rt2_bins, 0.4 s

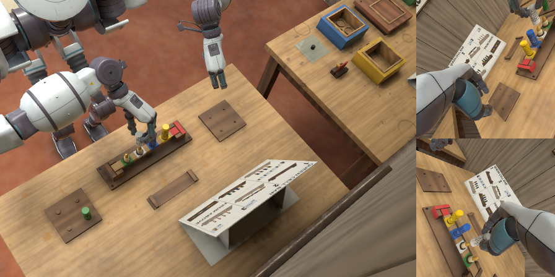R 620 39 188, 20 -19 -96, 85 51 7, 16, tips 22 40 153, 30 76 155, 6 77 154. L 567 392 189, 15 21 -96, -93 37 -7, 32, tips 21 -32 153, 30 -84 154, 6 -84 154. Base. Camera 1194 -291 1449, -31 36 -88, 57 81 14

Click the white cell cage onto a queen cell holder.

0 127 132 121 127 127 127 252 128 128 128 128 128 128 128 128 128 128 128 128 128 128 128 186 128 128 128 128 128 128 128 128 128 128 128 128
